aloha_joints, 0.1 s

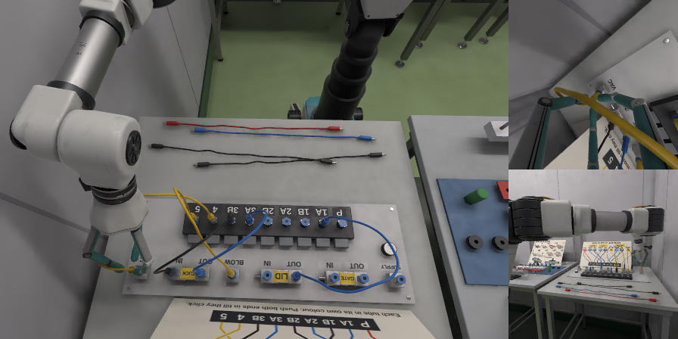R joints 93 69 -90 61 -99 63 62, 690 -630 91, 41 -20 -89, -30 89 -34, 21, tips 0 -17 200, 14 8 199, -15 8 200. Torso joints 304. Base. Camera 762 -382 654, -43 0 -90, 3 100 -1
[1.631, 1.200, -1.568, 1.060, -1.734, 1.107, 1.080, 0.12, 0.000, -0.017, 0.200, 0.014, 0.008, 0.199, -0.015, 0.008, 0.200, 0.304, 0.000, 0.000, 0.000]

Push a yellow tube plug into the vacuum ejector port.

[1.629, 1.198, -1.567, 1.053, -1.731, 1.106, 1.075, 0.14, 0.000, -0.019, 0.200, 0.015, 0.008, 0.199, -0.015, 0.009, 0.199, 0.303, 0.000, 0.000, 0.000]
